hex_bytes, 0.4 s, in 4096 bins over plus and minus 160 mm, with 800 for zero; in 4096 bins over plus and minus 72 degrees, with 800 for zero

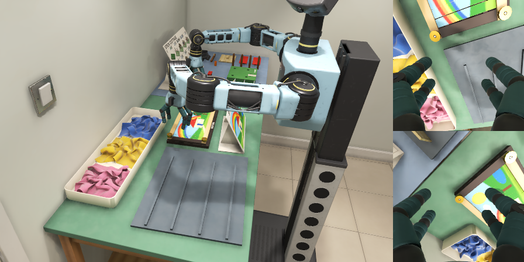R 3 648 1439, -4 100 -2, 58 1 -82, 75, tips 18 -46 131, 19 45 132, -19 45 131, -19 -45 131. L -68 650 1039, -3 100 -3, 88 1 -48, 75, tips 19 46 131, 19 -45 131, -19 -45 131, -19 45 131. Base. Camera 798, 1 56 83, 100 -2 0

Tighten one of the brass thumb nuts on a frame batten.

9DE8626A57F083357B4838008008008008008008008008008008008007369AD6A37F783457E48C800800800800800800800800800800800800800800800
